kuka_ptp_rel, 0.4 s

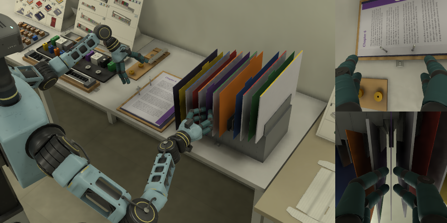R joints 27 56 -49 106 -47 -27 15, 626 -224 167, 97 24 0, -24 97 0, 7, tips 19 -11 131, 19 11 131, -19 11 131, -19 -11 131. L joints 45 27 -15 68 57 -87 16, 635 259 95, 32 -44 -84, -94 -23 -24, 112, tips 19 66 131, 19 -66 131, -19 -66 131, -19 66 131. Torso joints 673. Base. Camera -123 -1065 1211, 42 61 -67, 79 -62 -7

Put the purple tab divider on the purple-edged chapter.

R: GRIP(0.0)
R: SET_thumb({thumb_x 0.0, thumb_y 5.7, thumb_z 0.0})
R: SET_index({index_x 0.0, index_y -6.6, index_z 0.6})
R: SET_middle({middle_x 0.0, middle_y -5.6, middle_z -0.2})
R: SET_ring({ring_x 0.0, ring_y 6.8, ring_z -0.1})
L: PTP_REL {A1 0.02, A2 -0.01, A3 -0.01, A4 -0.06, A5 0.00, A6 0.01, A7 -0.03}
